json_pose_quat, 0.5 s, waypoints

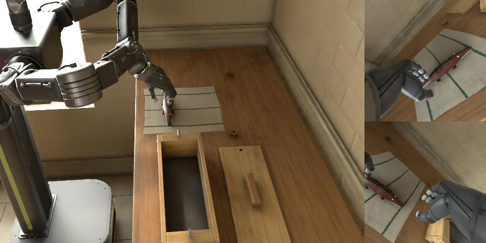R 488 -127 135, 0 0 -100, 100 -1 0, 31, tips 13 18 104, 18 61 105, 3 63 105, -10 62 102, -23 65 92. L 474 41 58, 0 0 -100, -100 1 0, 28, tips 13 -19 104, 18 -59 105, 3 -61 105, -11 -62 102, -24 -64 92. Base. Camera 474 -1210 893, 6 78 -62, 100 -8 0
{"right": {"position": [0.488, -0.127, 0.135], "rotation": [0.001, 0.710, 0.705, 0.001], "gripper": 0.031, "thumb": [0.013, 0.018, 0.104], "index": [0.018, 0.061, 0.105], "middle": [0.003, 0.063, 0.105], "ring": [-0.010, 0.062, 0.102], "little": [-0.023, 0.065, 0.092]}, "left": {"position": [0.474, 0.041, 0.058], "rotation": [0.000, -0.704, 0.710, -0.003], "gripper": 0.028, "thumb": [0.013, -0.019, 0.104], "index": [0.018, -0.059, 0.105], "middle": [0.003, -0.061, 0.105], "ring": [-0.011, -0.062, 0.102], "little": [-0.024, -0.064, 0.092]}, "base": [0.000, 0.000, 0.000]}

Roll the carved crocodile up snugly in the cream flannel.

{"right": {"position": [0.455, -0.105, 0.069], "rotation": [0.000, 0.711, 0.703, 0.000], "gripper": 0.032, "thumb": [0.013, 0.017, 0.105], "middle": [0.003, 0.061, 0.104], "little": [-0.023, 0.064, 0.092]}, "left": {"position": [0.452, 0.069, 0.046], "rotation": [0.000, -0.704, 0.710, -0.001], "gripper": 0.032, "thumb": [0.013, -0.017, 0.104], "index": [0.018, -0.062, 0.105], "middle": [0.003, -0.062, 0.105]}}
